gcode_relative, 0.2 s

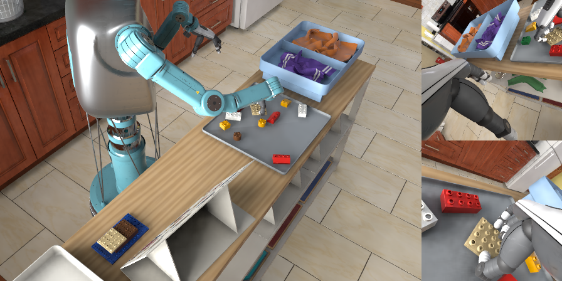R 564 -183 789, 0 0 -100, 26 97 0, 33, tips 15 14 109, 15 80 110, 6 43 74. L 404 65 950, 0 0 -100, -100 0 0, 96, tips 15 12 123, 21 -106 124, 4 -106 125. Base. Camera -106 -1355 1915, 26 66 -71, 94 -33 3

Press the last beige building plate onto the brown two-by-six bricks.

T1 G91 G1 X0.3 Y-0.2 Z-0.3 A0.0 B0.0 C0.0 S15.4
T1 M100 (thumb) 0.8 0.9 -0.3
T1 M100 (index) 0.3 -1.3 -0.9
